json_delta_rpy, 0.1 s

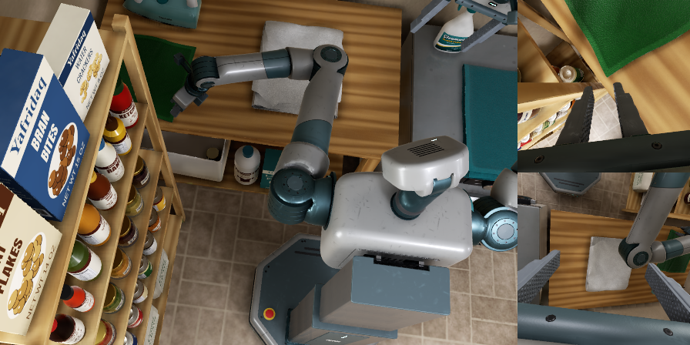R 438 -46 1455, 0 31 -95, 0 95 31, 128. L 415 594 972, 2 37 -93, 86 -47 -17, 30. Camera -326 325 2403, 37 0 -93, 12 -99 5

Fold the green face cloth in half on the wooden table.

{"left": {"position": {"x": 11.3, "y": 20.6, "z": 4.5}, "rotation": {"roll": -0.5, "pitch": -0.6, "yaw": 0.7}}}
